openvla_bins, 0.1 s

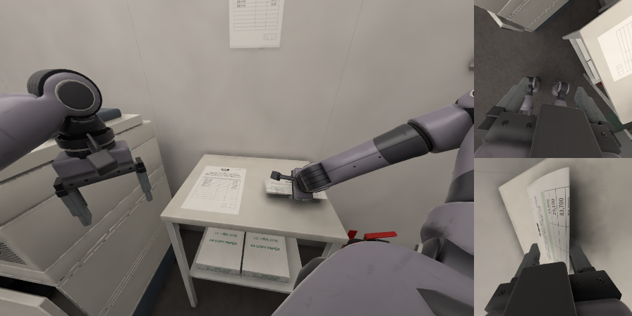R 212 113 594, 7 31 95, -6 95 -31, 57. L -239 93 321, 0 88 47, 80 -28 53, 94. Camera 1156, 0 -88 -47

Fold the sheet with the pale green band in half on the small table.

128 128 128 128 128 128 180 128 128 128 128 128 128 255
